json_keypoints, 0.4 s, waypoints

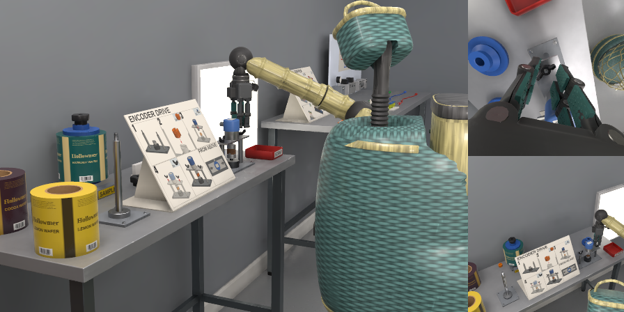R 560 -650 159, 1 1 -100, -65 76 0, 28. Camera 16 1579 519, 24 -95 -21, -97 -25 0
{"arm": {"points": [559.3, -650.5, 279.3, 575.8, -667.9, 159.3, 544.5, -631.6, 159.3]}}

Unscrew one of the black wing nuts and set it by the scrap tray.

{"arm": {"points": [558.8, -651.1, 263.7, 564.5, -658.8, 143.7, 554.8, -641.3, 143.8]}}
